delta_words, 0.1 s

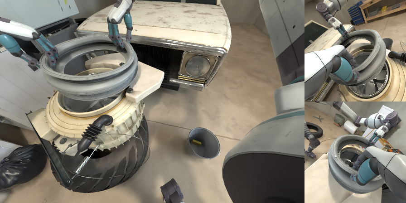R -143 221 560, 1 100 -4, -74 -2 -67, 16, tips 24 41 153, 30 76 156, 6 77 156. L -431 226 375, 3 100 -2, -82 1 -57, 16, tips 23 -43 152, 29 -78 156, 5 -80 155. Head -32 52. Camera 1221, 0 78 62, 100 0 0

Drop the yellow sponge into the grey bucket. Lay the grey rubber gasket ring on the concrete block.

R right 15 up 1 away 16 cw 1 tipright 2 close 15t501527490i499477491m500486494 L right 14 up 2 away 17 tipnear 1 close 15t501477492i500524491m501512495 E500499
